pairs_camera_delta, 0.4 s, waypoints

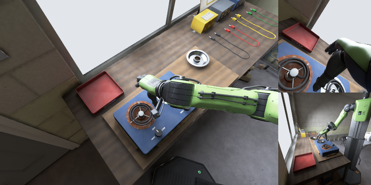R 31 8 593, -1 37 93, -63 -73 28, 96, tips 15 -12 123, 21 106 124, 4 106 125, -13 107 122. Base. Camera 696, -2 -47 -88

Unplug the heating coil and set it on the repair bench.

position x=-25 y=+50 z=-30 rotation rx=-6.6 ry=+0.1 rz=-3.3 | base forward=+0 left=+0 turn_left=+0.0
